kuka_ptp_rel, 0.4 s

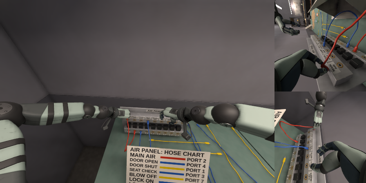R joints 143 45 45 124 28 0 -68, 482 -117 1173, 25 -1 -97, 57 81 14, 36, tips 12 15 104, 20 63 105, 6 64 105, -8 34 55. L joints 125 45 38 113 5 2 -124, 552 126 1100, 64 -1 -77, -4 100 -5, 3, tips 12 -28 104, 14 -49 106, 6 -38 53, -8 -36 47. Torso joints 848. Base. Camera 142 9 1598, 81 9 -58, 11 -99 0

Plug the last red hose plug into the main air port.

R: GRIP(36.1)
L: PTP_REL {A1 -0.69, A2 0.12, A3 -0.38, A4 0.50, A5 -0.67, A6 0.87, A7 -0.64}
L: GRIP(0.0)
